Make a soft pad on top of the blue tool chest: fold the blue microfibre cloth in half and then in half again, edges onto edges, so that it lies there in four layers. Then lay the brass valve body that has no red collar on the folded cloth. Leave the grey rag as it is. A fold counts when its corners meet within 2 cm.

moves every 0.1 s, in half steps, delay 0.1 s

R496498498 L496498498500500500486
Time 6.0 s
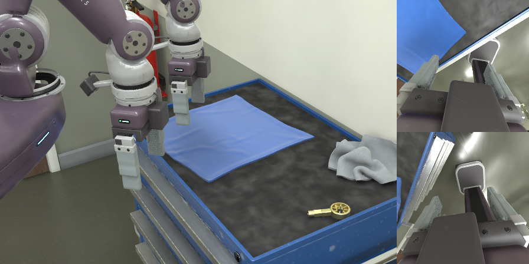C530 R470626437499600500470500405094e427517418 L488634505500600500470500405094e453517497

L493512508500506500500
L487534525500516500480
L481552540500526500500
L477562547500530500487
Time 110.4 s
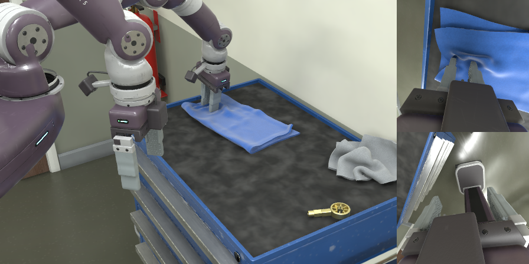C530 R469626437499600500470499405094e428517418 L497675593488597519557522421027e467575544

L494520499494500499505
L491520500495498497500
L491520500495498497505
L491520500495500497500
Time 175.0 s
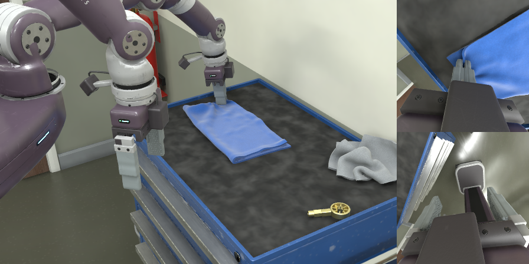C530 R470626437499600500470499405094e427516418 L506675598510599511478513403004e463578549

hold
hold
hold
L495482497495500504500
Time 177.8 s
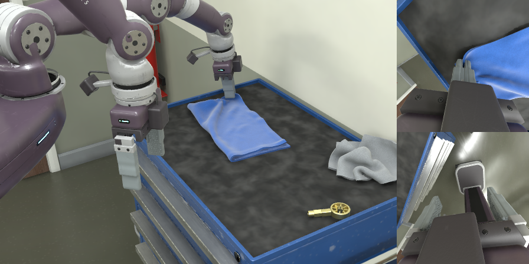C530 R470626437499600500470499405094e427516418 L513673604512598514479517404004e464586548

hold
hold
L496496498
hold
L498502499500498500500
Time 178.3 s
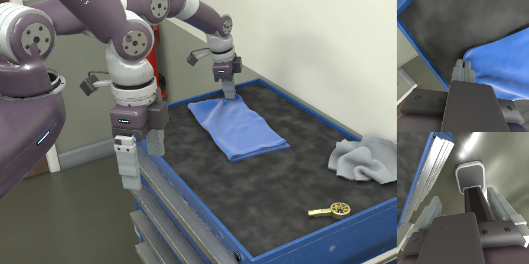C530 R470626437499600500470499405094e427516418 L513673604513598515479518404004e464586548

L502506501501498498521
L504502509506498494500
L505496516509500491510
L505492521511500492500
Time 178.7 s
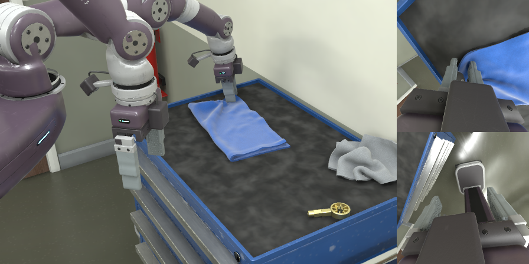C530 R470626437499600500470499405094e427516418 L514674605514598517481519404025e464588548

L504494523511500492500
L502494522508500493500
L501492519507500495506
L498480508503500499500
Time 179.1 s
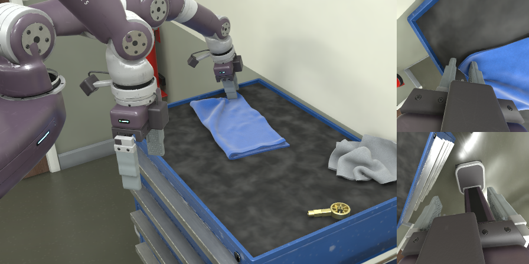C530 R470626437499600500470499405094e427516418 L515673610519595523482527405028e463588549

L493468496495500504510
L481460476488500509500
L471462461484500512500
L478474470488500509500
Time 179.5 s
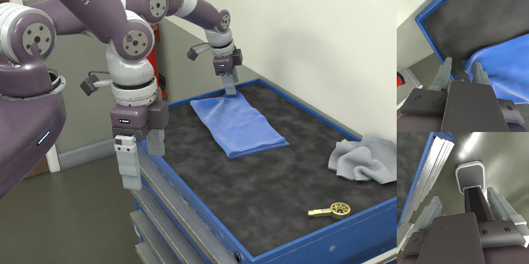C530 R470626437499600500470499405094e427516418 L514668610517596521481524405045e463584549

hold
hold
L497498496
hold
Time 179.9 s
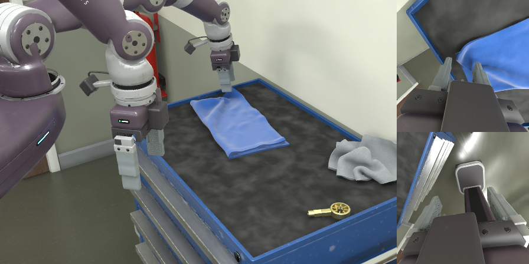C530 R470626437499600500470499405094e427516418 L511665606513598516480518404045e463580549

hold
hold
hold
hold
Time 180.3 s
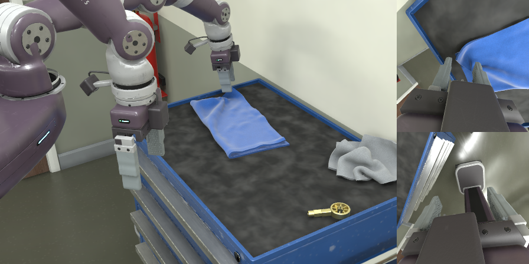C530 R470626437499600500470499405094e427516418 L512665606513598516480518404045e463579549

hold
hold
L495496497
hold
hold
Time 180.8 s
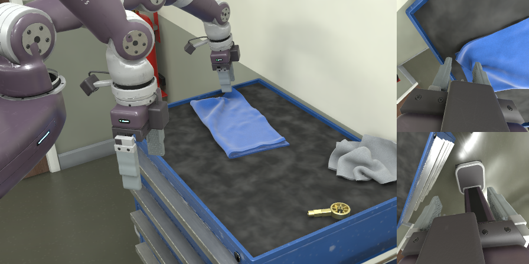C530 R470626437499600500470499405094e427516418 L511665606513598516480518404045e463579549

hold
L505494466497492501500
L512490432495484502505
L517484411494480503500
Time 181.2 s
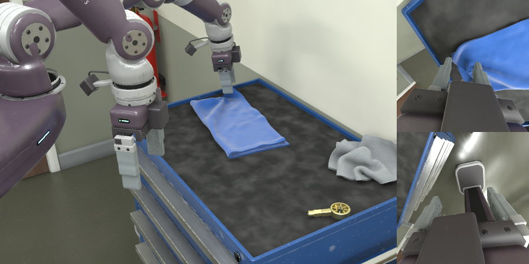C530 R470626437499600500470499405094e427516418 L513665601512598515484517403046e464577548

L520482401491478504500
L520482397491476504500
L519486399491476504500
L520490397491476504500
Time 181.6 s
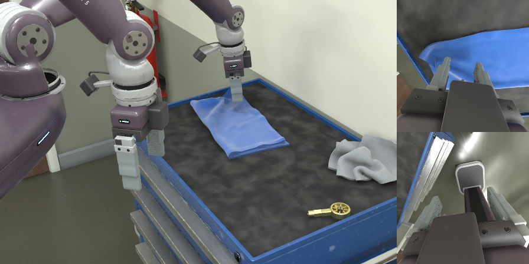C530 R470626437499600500470499405094e427516418 L517662581507599511500511401050e470565540

L520494397491476504500
L519500399491476504500
L520506397491476504500
L517514398489476503500
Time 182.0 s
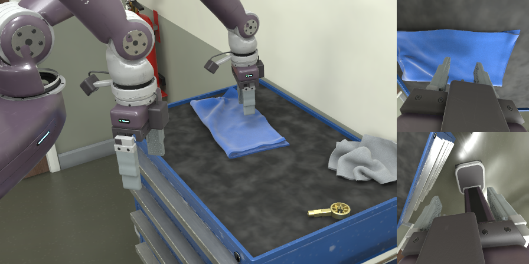C530 R470626437499600500470499405094e427516418 L522662559503600507518506402050e475559529

L517522402489478503500
L514534419492482502500
L508540439495486502500
L503526465497492501500
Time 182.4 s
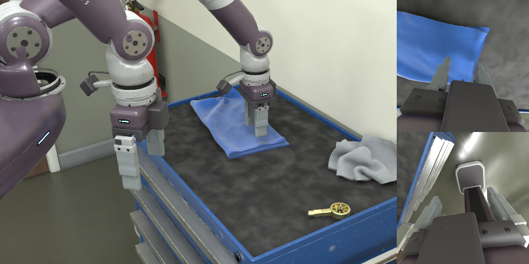C530 R470626437499600500470499405094e427516418 L526669540500600501532501405050e481561520

hold
hold
hold
L496498498
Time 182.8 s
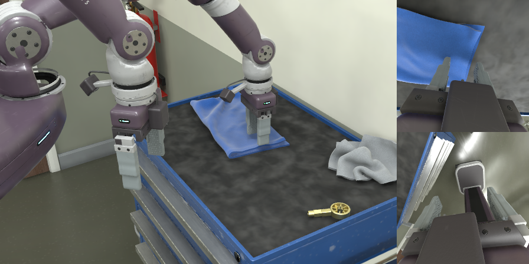C530 R470626437499600500470499405094e427516418 L526671538500600500534500406050e482563519

L499498497500500500484
L498502499502500501500
L499506502506502501500
L499508502508504502500
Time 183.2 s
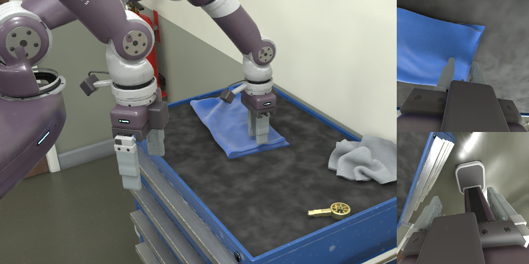C530 R470626437499600500470499405094e427516418 L526672538499600501534501406034e482564518

L500508500508502502500
L498508499508502502500
L497508501508502502500
L497508501506502501500
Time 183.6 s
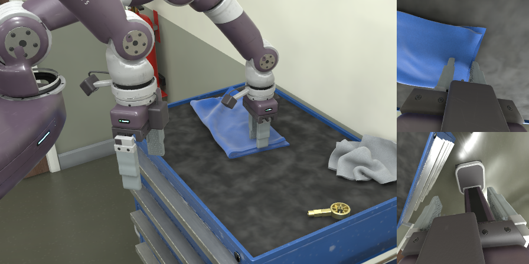C530 R470626437499600500470499405094e427516418 L527674538497600507532507406034e483566517

L497508501
L498508499
L496508498
L496508498
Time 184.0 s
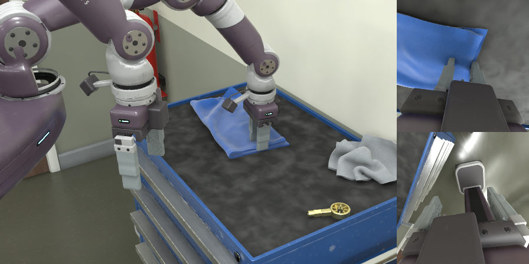C530 R470626437499600500470499405094e427516418 L527676538497600509532509406033e484568516

L496508498
L496508498
L498498499
hold
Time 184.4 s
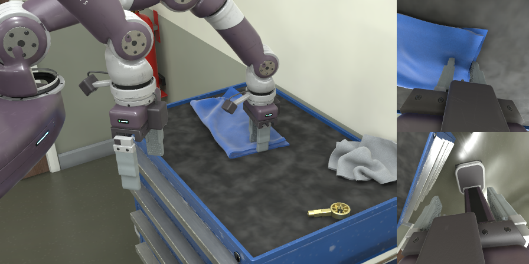C530 R469626437499600500470499405094e427516418 L527676538497600509532509406033e484569516

hold
hold
hold
hold
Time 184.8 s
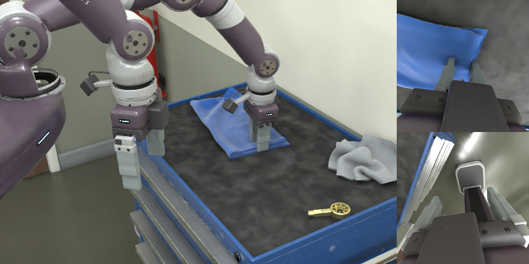C530 R470626437499600500470499405094e427516418 L527676539497600509532509406034e484569516

L495500502502500501490
L493502505502500501490
L492502507504500502490
L493502510506500501490
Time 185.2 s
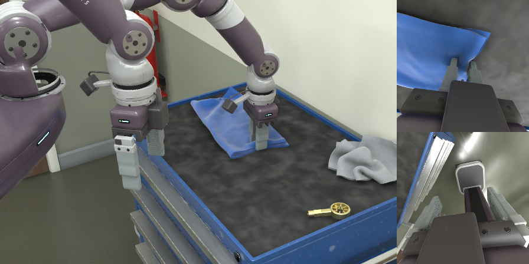C530 R470626437499600500470499405094e427516418 L527676539497599510532510406014e484569516

L493502508506500501494
L493502508507500504493
L493502505507500504495
L495502502506500501500
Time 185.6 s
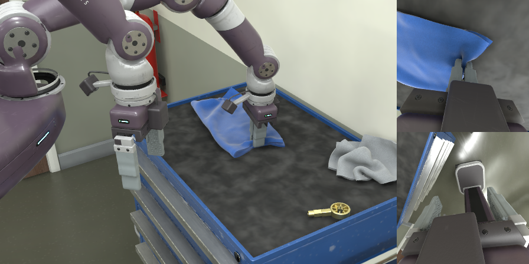C530 R470626437499600500470499405094e427516418 L526676541495599515532516406007e484569516

hold
hold
L496500500
L495494502
L495488504
